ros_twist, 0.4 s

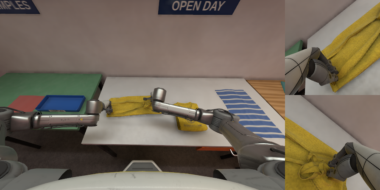R 599 -84 858, -8 0 -100, 100 0 -8, 0, tips 17 41 135, 27 54 136, 7 54 137, -12 51 131. L 520 256 847, -9 0 -100, -100 0 9, 0, tips 17 -42 135, 25 -54 136, 6 -54 136, -11 -52 132. Base. Head 0 50. Camera 132 1 1520, 64 0 -77, 0 -100 0

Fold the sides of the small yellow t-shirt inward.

right_twist: {linear: {x: 0.017, y: -0.001, z: 0.000}, angular: {x: 0.00, y: 0.00, z: 0.00}}
right_gripper: {position: 0.000}
right_thumb: {thumb_x: -0.007, thumb_y: -0.063, thumb_z: 0.022}
right_index: {index_x: 0.009, index_y: 0.057, index_z: 0.017}
right_middle: {middle_x: 0.001, middle_y: 0.041, middle_z: 0.009}
right_ring: {ring_x: 0.000, ring_y: 0.026, ring_z: 0.001}
left_twist: {linear: {x: 0.018, y: 0.001, z: 0.000}, angular: {x: 0.00, y: 0.00, z: 0.00}}
left_gripper: {position: 0.000}
left_thumb: {thumb_x: -0.007, thumb_y: 0.064, thumb_z: 0.022}
left_index: {index_x: 0.008, index_y: -0.053, index_z: 0.014}
left_middle: {middle_x: 0.002, middle_y: -0.033, middle_z: 0.008}
left_ring: {ring_x: 0.000, ring_y: -0.024, ring_z: 0.000}
cmd_vel: {linear: {x: 0.000, y: 0.000}, angular: {z: 0.000}}
head: {pan: 0.00, tilt: 0.00}
